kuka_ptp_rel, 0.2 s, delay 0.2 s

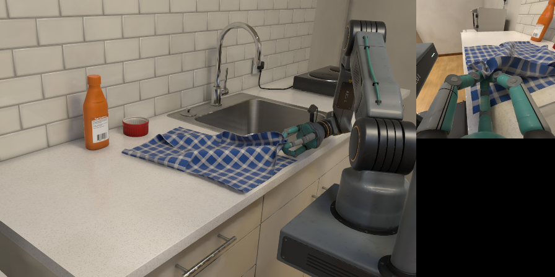R joints 60 57 106 9 114 -86, 371 -175 958, 28 95 -16, 82 -32 -47, 0, tips 0 -10 144, 5 5 144, -6 1 142. Torso joints 536. Camera -139 882 1412, 56 -74 -36, -78 -62 5

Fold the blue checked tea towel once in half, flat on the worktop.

PTP_REL {A1 0.27, A2 -0.29, A3 0.39, A4 0.28, A5 0.09, A6 -0.07}
GRIP(4.3)
SET_thumb({thumb_x 0.0, thumb_y -14.1, thumb_z 5.1})
SET_index({index_x 16.4, index_y 9.2, index_z 7.3})
SET_middle({middle_x -14.5, middle_y 8.7, middle_z 7.2})
